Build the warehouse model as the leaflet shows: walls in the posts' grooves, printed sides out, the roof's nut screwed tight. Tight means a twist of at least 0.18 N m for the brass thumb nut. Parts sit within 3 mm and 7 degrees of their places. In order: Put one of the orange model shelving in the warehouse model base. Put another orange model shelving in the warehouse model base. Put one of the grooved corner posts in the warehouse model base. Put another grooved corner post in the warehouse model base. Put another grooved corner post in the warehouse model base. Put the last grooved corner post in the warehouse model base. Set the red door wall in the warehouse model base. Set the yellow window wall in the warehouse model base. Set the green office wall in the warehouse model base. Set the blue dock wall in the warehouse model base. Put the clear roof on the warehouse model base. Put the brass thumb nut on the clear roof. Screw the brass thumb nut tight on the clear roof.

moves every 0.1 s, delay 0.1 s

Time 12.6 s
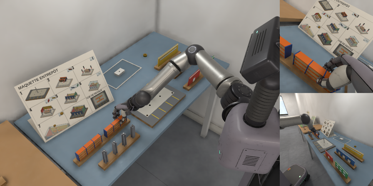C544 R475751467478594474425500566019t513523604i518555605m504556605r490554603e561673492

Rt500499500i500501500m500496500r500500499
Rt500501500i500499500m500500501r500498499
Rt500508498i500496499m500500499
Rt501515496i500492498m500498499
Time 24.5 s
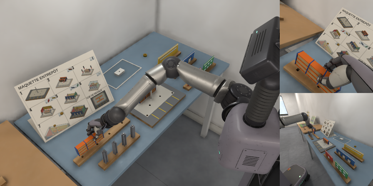C544 R449743438478594474424500565015t514526605i517554606m503553605r490552602e535669469

R546478545
R548479546e557493546
R548480546
R548481547499499501500
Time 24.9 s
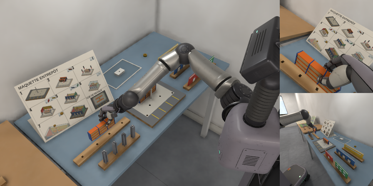C544 R463735453477594473424500565015t514526604i517554605m503553605r489552602e551664484

R548482548
R548482548
R548482547
R548481545500499500500
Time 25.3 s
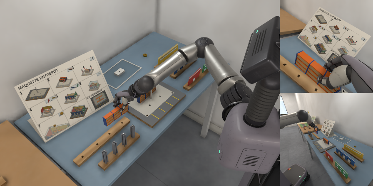C544 R479729469476593472423500564015t514526604i517554605m503553605r489552602e573666496

R549481544499499501500t498517494i500490497
R549481545
R549482546499499501500
R548482547
